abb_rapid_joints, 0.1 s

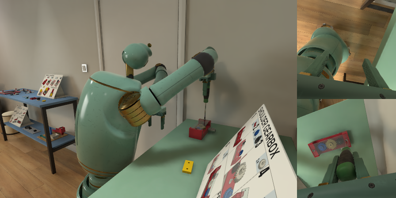R joints 141 7 -105 65 -95 115 71, 590 -32 218, 0 2 -100, 82 57 1, 29. L joints 132 12 -103 138 124 -81 3, 308 36 30, -1 1 -100, 63 -78 -1, 75. Torso joints 148. Base. Camera 12 -831 399, 27 94 -22, 96 -28 -2
T_ROB_R: MoveAbsJ [141.3,7.3,-105.3,64.7,-94.6,115.4,71.2], vmax, fine, tool0;
T_ROB_R: g_MoveTo 29.1;
T_ROB_L: MoveAbsJ [131.9,12.1,-102.9,137.7,124.2,-81.4,2.8], vmax, fine, tool0;
T_ROB_L: g_MoveTo 75.1;
Set_torso [147.7];
Set_base [0.0,0.0,0.0];

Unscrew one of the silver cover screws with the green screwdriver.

T_ROB_R: MoveAbsJ [141.3,7.1,-106.0,64.6,-93.9,115.2,40.9], vmax, fine, tool0;
T_ROB_R: g_MoveTo 20.1;
T_ROB_L: MoveAbsJ [131.9,12.2,-102.9,137.7,124.3,-81.5,2.7], vmax, fine, tool0;
